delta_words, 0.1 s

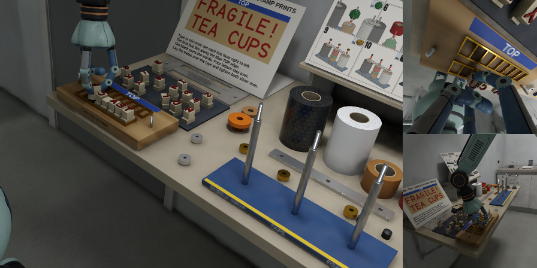R -194 524 938, 2 96 -27, 76 -19 -62, 27, tips 0 28 102, 16 9 146, -16 8 147. Base. Camera 589, 6 56 83, 99 -11 0

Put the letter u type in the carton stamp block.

R right 1 down 1 near 2 tipaway 5 tipleft 1 close 15t500500500i494499499m506500498
